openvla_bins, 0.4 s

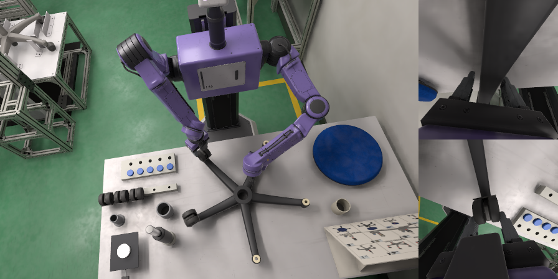R -42 45 1185, 10 44 89, -72 65 -25, 50. L 246 87 1251, 34 -8 94, -88 -38 28, 58. Base. Camera 1211, -9 -45 -89

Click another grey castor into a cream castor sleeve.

128 128 128 128 128 128 108 129 128 131 128 128 128 158 128 128 128
